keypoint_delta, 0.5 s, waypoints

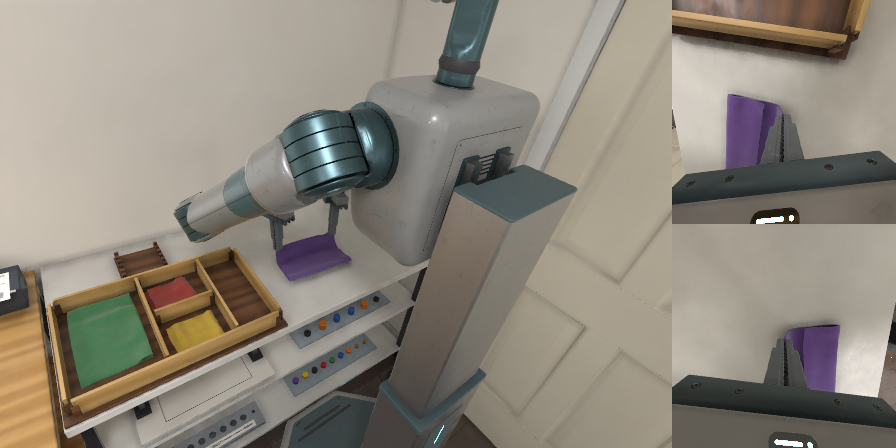R 82 799 1136, 1 99 -12, 34 -11 -93, 3. L -105 801 1013, 10 99 -4, -80 11 59, 2. Base. Camera 855, 7 56 83, 99 -12 0

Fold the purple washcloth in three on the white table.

R520484459490499522494505533 L530485467481499514469505514
